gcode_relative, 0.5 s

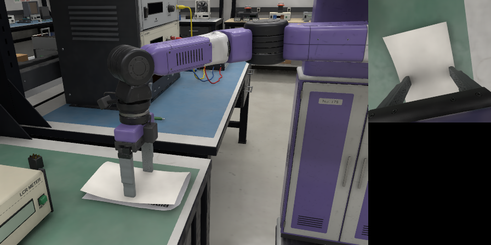R 452 -623 862, 1 0 -100, -100 0 -1, 95. Camera 1025 -354 1256, -89 -25 -38, -26 96 -1

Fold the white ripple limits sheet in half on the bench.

G91 G1 X-0.6 Y1.1 Z12.3 A-0.1 B0.5 C0.0 S95.5
